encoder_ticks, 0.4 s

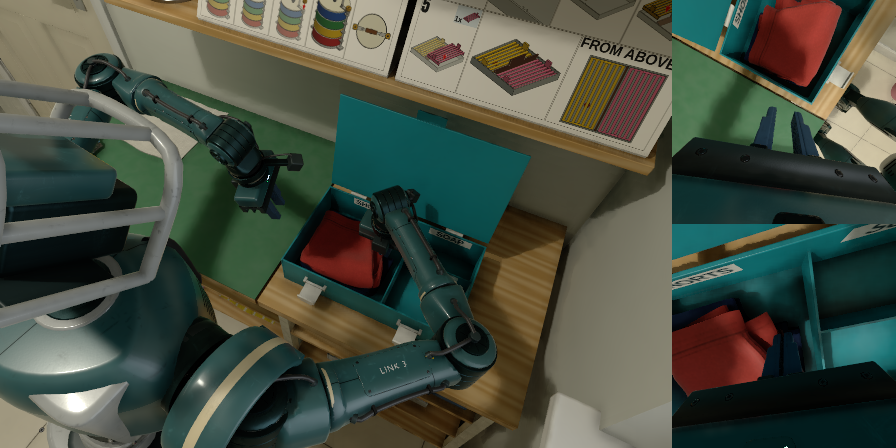R joints 72 38 -82 92 70 -81 46, 515 -166 816, 14 3 -99, 15 -99 -1, 2. L joints 98 29 -89 120 85 -83 24, 389 31 964, 22 -14 -96, -91 -39 -15, 22. Torso joints 345. Base. Camera 7 -378 1679, 48 33 -82, 57 -82 1
2862,2477,1116,3099,2844,1122,2573,2,3159,2375,1037,3412,3016,1103,2326,22,345,0,0,2048

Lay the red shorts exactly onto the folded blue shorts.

2860,2477,1115,3098,2842,1125,2572,0,3159,2375,1037,3412,3016,1103,2326,22,345,0,0,2048
